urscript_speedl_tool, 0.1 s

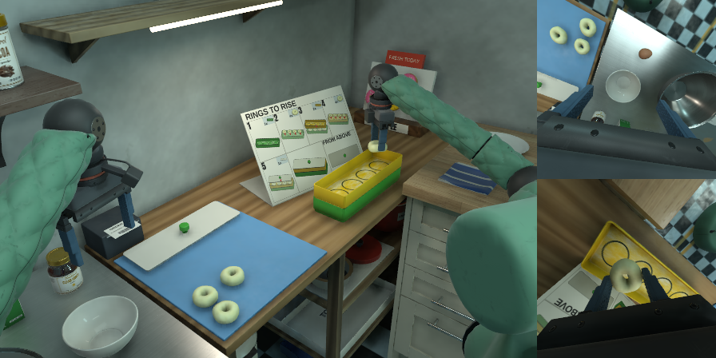R 323 610 1325, 0 100 -1, 16 -1 -99, 52. L -306 463 649, 0 100 0, -48 0 -88, 110. Base. Camera 759, -2 48 88, 100 4 0

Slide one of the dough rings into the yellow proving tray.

speedl(in_tool([0.049, -0.047, 0.047, 0.00, 0.00, 0.00]), a=5) # right
rq_move(135) # right
speedl(in_tool([0.000, 0.000, 0.000, 0.00, 0.00, 0.00]), a=5) # left
rq_move(0) # left
set_base([0.000, 0.000, 0.00])
